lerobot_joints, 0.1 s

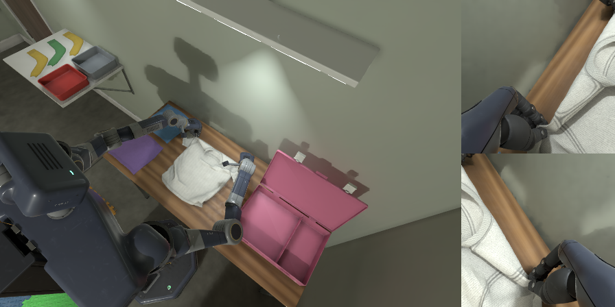R joints 28 52 -67 48 58 -42 -18, 660 -169 29, 3 1 -100, 88 47 3, 0, tips 16 40 125, 22 51 126, 8 49 126, -13 47 121, -27 49 109. L joints 27 52 -68 48 58 -41 -16, 661 160 29, 3 -2 -100, -88 47 -4, 0, tips 15 -39 125, 22 -51 126, 2 -48 125, -13 -47 122, -27 -49 109. Torso joints 604. Base. Camera 126 -399 1161, 43 25 -87, 59 -81 6
{"right_j1.pos": 28.0, "right_j2.pos": 51.9, "right_j3.pos": -66.5, "right_j4.pos": 48.4, "right_j5.pos": 57.9, "right_j6.pos": -41.8, "right_j7.pos": -17.5, "right_grip.pos": 0, "right_thumb_x.pos": 16.1, "right_thumb_y.pos": 40.0, "right_thumb_z.pos": 124.6, "right_index_x.pos": 22.2, "right_index_y.pos": 50.7, "right_index_z.pos": 125.8, "right_middle_x.pos": 7.9, "right_middle_y.pos": 48.9, "right_middle_z.pos": 125.9, "right_ring_x.pos": -12.9, "right_ring_y.pos": 47.4, "right_ring_z.pos": 121.2, "right_little_x.pos": -27.2, "right_little_y.pos": 48.6, "right_little_z.pos": 109.3, "left_j1.pos": 27.3, "left_j2.pos": 52.3, "left_j3.pos": -67.6, "left_j4.pos": 48.4, "left_j5.pos": 58.2, "left_j6.pos": -41.2, "left_j7.pos": -16.2, "left_grip.pos": 0, "left_thumb_x.pos": 14.6, "left_thumb_y.pos": -39.4, "left_thumb_z.pos": 124.8, "left_index_x.pos": 21.5, "left_index_y.pos": -50.7, "left_index_z.pos": 125.8, "left_middle_x.pos": 2.0, "left_middle_y.pos": -48.2, "left_middle_z.pos": 125.0, "left_ring_x.pos": -12.8, "left_ring_y.pos": -46.6, "left_ring_z.pos": 121.8, "left_little_x.pos": -27.2, "left_little_y.pos": -49.2, "left_little_z.pos": 109.1, "t1.pos": 603.8, "forward.pos": 0.0, "left.pos": 0.0, "turn_left.pos": 0.0}

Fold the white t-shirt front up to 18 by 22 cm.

{"right_j1.pos": 27.5, "right_j2.pos": 51.8, "right_j3.pos": -66.4, "right_j4.pos": 47.7, "right_j5.pos": 58.1, "right_j6.pos": -41.4, "right_j7.pos": -17.8, "right_grip.pos": 0, "right_thumb_x.pos": 19.8, "right_thumb_y.pos": 75.5, "right_thumb_z.pos": 105.2, "right_index_x.pos": 18.8, "right_index_y.pos": 28.4, "right_index_z.pos": 114.7, "right_middle_x.pos": 5.4, "right_middle_y.pos": 38.8, "right_middle_z.pos": 120.3, "right_ring_x.pos": -12.8, "right_ring_y.pos": 47.2, "right_ring_z.pos": 121.1, "right_little_x.pos": -27.1, "right_little_y.pos": 48.6, "right_little_z.pos": 109.4, "left_j1.pos": 26.8, "left_j2.pos": 52.2, "left_j3.pos": -67.5, "left_j4.pos": 47.5, "left_j5.pos": 58.4, "left_j6.pos": -40.6, "left_j7.pos": -16.6, "left_grip.pos": 1, "left_thumb_x.pos": 19.3, "left_thumb_y.pos": -75.0, "left_thumb_z.pos": 106.2, "left_index_x.pos": 18.5, "left_index_y.pos": -28.0, "left_index_z.pos": 114.9, "left_middle_x.pos": 4.6, "left_middle_y.pos": -38.8, "left_middle_z.pos": 119.8, "left_ring_x.pos": -12.7, "left_ring_y.pos": -47.3, "left_ring_z.pos": 121.8, "left_little_x.pos": -27.6, "left_little_y.pos": -49.6, "left_little_z.pos": 109.1, "t1.pos": 603.8, "forward.pos": 0.0, "left.pos": -0.1, "turn_left.pos": 0.0}
